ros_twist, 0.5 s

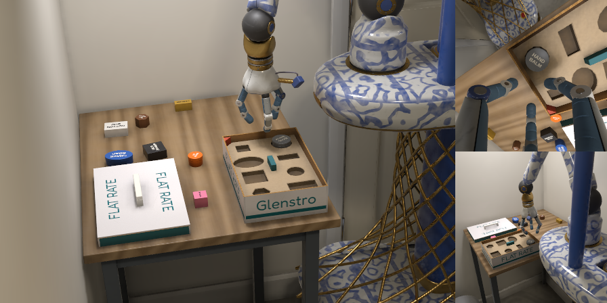R 375 81 106, -4 -7 -100, 86 50 -7, 51, tips 0 -34 147, 29 16 146, -29 17 146. Base. Camera 715 1692 959, -13 -86 -50, -98 18 -5

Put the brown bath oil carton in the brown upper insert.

twist: {linear: {x: 0.218, y: -0.193, z: -0.027}, angular: {x: 0.07, y: -0.02, z: 0.00}}
gripper: {position: 0.051}
thumb: {thumb_x: 0.000, thumb_y: 0.000, thumb_z: 0.000}
index: {index_x: 0.000, index_y: 0.000, index_z: 0.000}
middle: {middle_x: 0.000, middle_y: 0.000, middle_z: 0.000}
cmd_vel: {linear: {x: 0.000, y: 0.000}, angular: {z: 0.000}}
